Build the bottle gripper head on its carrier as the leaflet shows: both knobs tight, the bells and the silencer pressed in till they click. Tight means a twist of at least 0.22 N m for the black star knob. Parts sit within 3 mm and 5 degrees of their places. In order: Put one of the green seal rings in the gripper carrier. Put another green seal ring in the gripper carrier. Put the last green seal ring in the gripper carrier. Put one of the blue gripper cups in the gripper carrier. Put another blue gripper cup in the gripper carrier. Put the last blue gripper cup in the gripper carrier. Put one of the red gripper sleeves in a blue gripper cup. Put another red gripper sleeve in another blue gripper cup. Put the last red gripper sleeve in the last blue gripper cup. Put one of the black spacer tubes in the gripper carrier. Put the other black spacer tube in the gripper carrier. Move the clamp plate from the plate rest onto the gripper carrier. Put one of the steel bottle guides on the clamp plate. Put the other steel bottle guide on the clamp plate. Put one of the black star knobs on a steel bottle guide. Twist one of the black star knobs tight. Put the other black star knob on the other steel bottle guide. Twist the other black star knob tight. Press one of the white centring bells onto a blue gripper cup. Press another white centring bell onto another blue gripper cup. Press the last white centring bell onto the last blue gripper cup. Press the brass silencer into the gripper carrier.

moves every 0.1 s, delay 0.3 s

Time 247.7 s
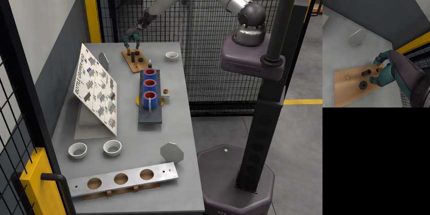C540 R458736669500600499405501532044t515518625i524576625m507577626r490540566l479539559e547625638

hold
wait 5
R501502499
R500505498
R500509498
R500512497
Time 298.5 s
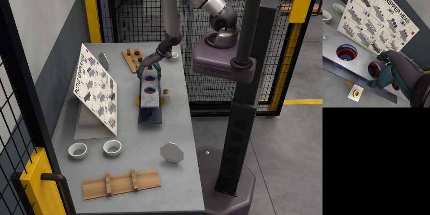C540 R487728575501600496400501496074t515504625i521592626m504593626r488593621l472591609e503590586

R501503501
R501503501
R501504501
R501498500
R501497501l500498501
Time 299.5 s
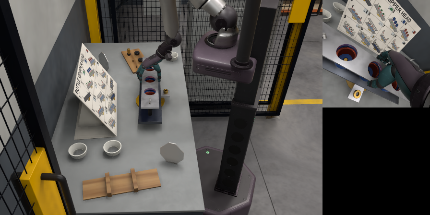C540 R487730575501600496400501496073t515504625i521592626m504592626r488593621l472590609e501592586

R501499501
R501500501
R501501501
R501502500
hold
R501503501
R501498501t501536496m500492499r500493500l501500500
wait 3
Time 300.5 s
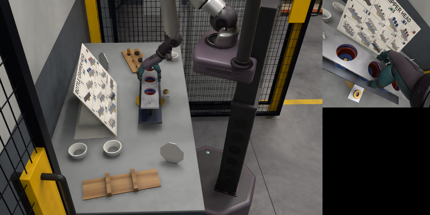C540 R487730575501600497400501496073t515504625i521592626m504591626r488592621l472590609e501592586

hold
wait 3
R501498500l499499500
hold
R500498499499499500500
Rt501537495l499501500
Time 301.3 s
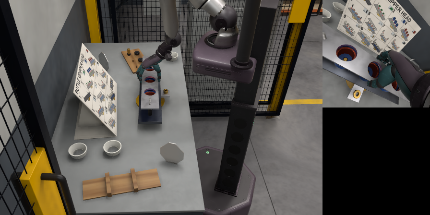C540 R487730575501600496400501496073t515504625i521592626m504591626r488592621l473590609e501592587

hold
R502498501
Rl501498501
hold
hold
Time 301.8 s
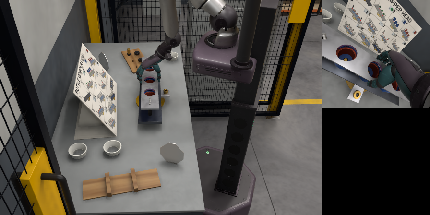C540 R487730575501600496400501495073t515504625i521592626m504591626r488592621l471591609e501592587

hold
hold
hold
R502498500500501500500
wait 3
R502499500r501493500l499500500
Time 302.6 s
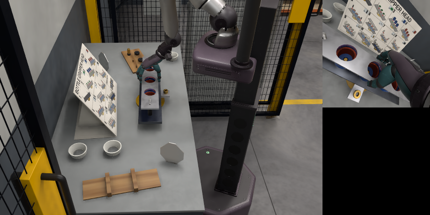C540 R487730575501600496400501496073t515504625i521592626m504591626r488592621l472590609e501592587

hold
R502499500499501500500
hold
R503498500
hold
hold
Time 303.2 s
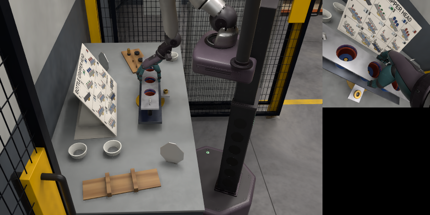C540 R487730575501600495400501496073t515504625i521592626m504591626r488592621l472591609e501593587

R502500500501500500500
R502501500503500500500
R502503500504500500500
R503503500
R503501500502500500500
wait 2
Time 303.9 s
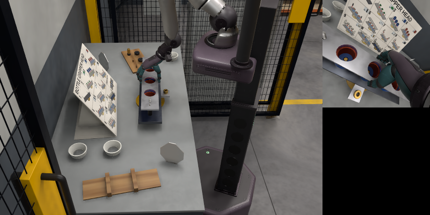C540 R487731575501600498400501496073t515504625i521592626m504592626r488593621l471591609e500593586

hold
R502499500
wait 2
R502498501t503536495r500492501l501500500
hold
R501498501
Rr500493500l500498500
R501499501
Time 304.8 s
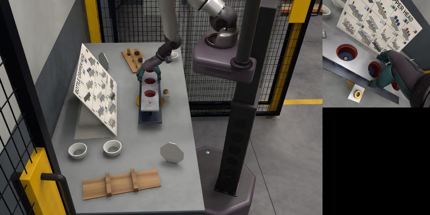C540 R487732574501600499400501496073t515504625i521592626m504592626r488593621l472591609e499594584

R500498501l501500500
R500498501500500501500
hold
hold
Rl499499501
hold
